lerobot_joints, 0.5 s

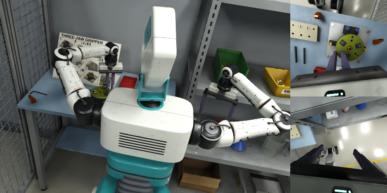R joints 107 72 -83 121 -73 108 -109, 349 -320 182, 0 0 -100, -34 -94 0, 128. L joints 110 42 -112 83 -74 83 57, 529 268 100, 0 0 -100, -34 94 0, 16. Torso joints 345. Base. Camera -704 -26 969, 81 5 -58, 15 -98 12
{"right_j1.pos": 107.4, "right_j2.pos": 72.2, "right_j3.pos": -82.9, "right_j4.pos": 120.7, "right_j5.pos": -72.6, "right_j6.pos": 107.6, "right_j7.pos": -108.9, "right_grip.pos": 100, "left_j1.pos": 110.4, "left_j2.pos": 42.1, "left_j3.pos": -112.4, "left_j4.pos": 83.4, "left_j5.pos": -73.9, "left_j6.pos": 83.5, "left_j7.pos": 57.4, "left_grip.pos": 12, "t1.pos": 344.7, "forward.pos": 0.0, "left.pos": 0.0, "turn_left.pos": 0.0}

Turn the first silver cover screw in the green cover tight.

{"right_j1.pos": 107.4, "right_j2.pos": 72.2, "right_j3.pos": -82.9, "right_j4.pos": 120.6, "right_j5.pos": -72.6, "right_j6.pos": 107.5, "right_j7.pos": -108.9, "right_grip.pos": 100, "left_j1.pos": 111.0, "left_j2.pos": 42.1, "left_j3.pos": -113.3, "left_j4.pos": 83.7, "left_j5.pos": -73.4, "left_j6.pos": 82.9, "left_j7.pos": 80.5, "left_grip.pos": 0, "t1.pos": 344.8, "forward.pos": 0.0, "left.pos": 0.0, "turn_left.pos": 0.0}
